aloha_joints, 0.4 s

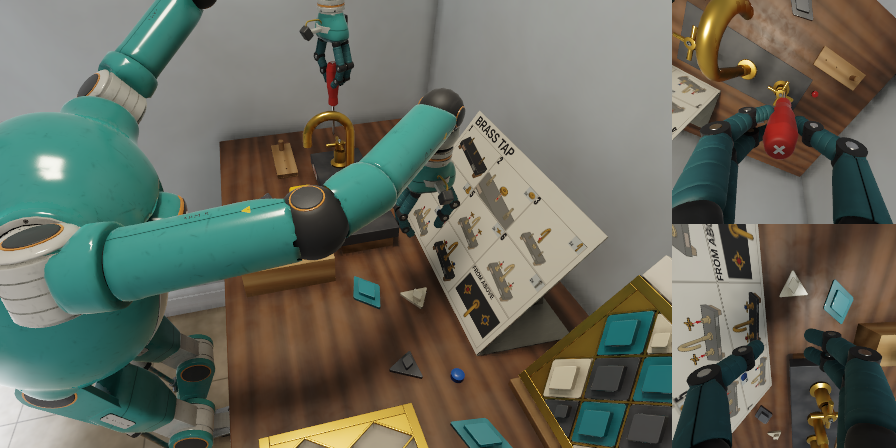R joints 112 32 -69 50 90 -97 -139, 632 -77 149, 0 0 -100, -100 -1 0, 44, tips 0 -31 146, 12 30 147, -12 30 147. L joints 142 74 -108 78 -60 96 146, 538 310 298, -1 0 -100, -46 89 0, 18, tips 0 17 145, 12 -19 146, -12 -17 146. Torso joints 426. Base. Camera 342 -656 692, 15 74 -65, 98 -21 -2
[2.486, 1.285, -1.884, 1.354, -1.049, 1.676, 2.545, 0.14, 0.000, 0.017, 0.145, 0.012, -0.019, 0.146, -0.012, -0.017, 0.146, 1.958, 0.566, -1.205, 0.869, 1.572, -1.699, -2.423, 0.35, 0.000, -0.031, 0.146, 0.012, 0.030, 0.147, -0.012, 0.030, 0.147, 0.426, 0.000, 0.000, 0.000]

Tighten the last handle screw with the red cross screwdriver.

[2.465, 1.246, -1.897, 1.299, -1.045, 1.657, 2.658, 0.02, 0.000, -0.009, 0.131, 0.012, 0.004, 0.136, -0.012, 0.004, 0.138, 1.958, 0.567, -1.205, 0.871, 1.572, -1.699, -2.422, 0.35, 0.000, -0.031, 0.146, 0.012, 0.030, 0.147, -0.012, 0.030, 0.147, 0.426, 0.000, 0.000, 0.001]
